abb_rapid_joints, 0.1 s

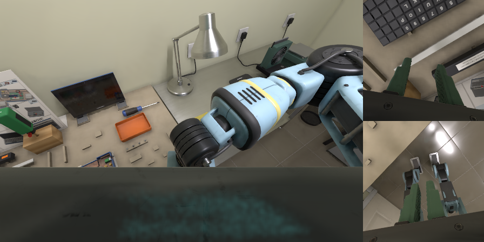R joints 100 13 -103 132 -100 81 -61, 227 -22 972, 0 0 -100, 0 -100 0, 11. L joints 94 97 -104 83 -86 70 -32, 271 689 925, -1 -1 -100, 28 96 -1, 38. Torso joints 503. Base. Head 0 54. Camera 106 0 1418, 58 0 -81, 0 -100 0
T_ROB_R: MoveAbsJ [100.3,13.5,-102.9,131.8,-99.8,80.9,-60.8], vmax, fine, tool0;
T_ROB_R: g_MoveTo 10.7;
T_ROB_L: MoveAbsJ [93.6,97.3,-103.6,82.8,-85.7,69.8,-31.8], vmax, fine, tool0;
T_ROB_L: g_MoveTo 37.8;
Set_torso [502.9];
Set_base [0.0,0.0,0.0];
Set_head [-0.1,54.4];

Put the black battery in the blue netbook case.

T_ROB_L: MoveAbsJ [92.6,96.3,-103.5,80.5,-84.9,68.9,-23.7], vmax, fine, tool0;
Set_base [-0.1,0.3,0.0];
